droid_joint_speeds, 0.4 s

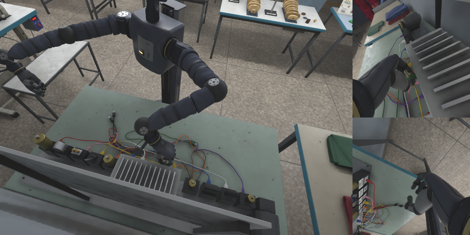R joints 86 29 -81 28 -66 99 -103, 654 -243 155, -24 91 -34, 9 -33 -94, 10, tips 18 29 107, 18 65 108, 6 43 74, -10 41 66, -22 40 59. L joints 115 63 -128 98 -110 98 -26, 499 500 118, 23 9 -97, 46 -89 3, 3, tips 11 -34 123, 16 -59 126, 7 -45 63, -10 -43 56, -22 -41 51. Torso joints 654. Base. Camera 685 676 862, -46 -34 -82, -65 76 5

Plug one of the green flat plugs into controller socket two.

[0.00, -0.01, 0.00, -0.02, 0.00, 0.00, -0.01, 0.89, 0.000, 0.000, 0.000, 0.000, 0.000, 0.000, 0.000, 0.000, 0.000, 0.000, 0.000, 0.000, 0.000, 0.000, 0.000, -0.02, -0.02, 0.00, -0.04, 0.00, -0.02, -0.01, 1.00, 0.005, -0.002, -0.001, 0.000, 0.000, 0.000, 0.000, 0.000, 0.000, 0.000, 0.000, 0.000, 0.000, 0.000, 0.000, 0.000, 0.000, 0.000, 0.000]
